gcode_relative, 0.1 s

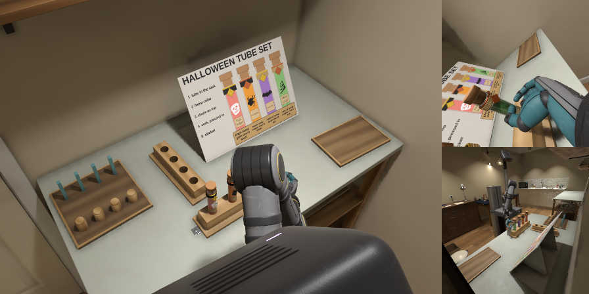R 399 -313 98, 100 -1 -7, -4 -92 -40, 4, tips 15 28 91, 15 52 92, 5 36 62. Base. Camera -71 211 960, 55 -39 -74, -57 -82 0

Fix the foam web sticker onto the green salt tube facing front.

G91 G1 X-5.2 Y7.2 Z3.9
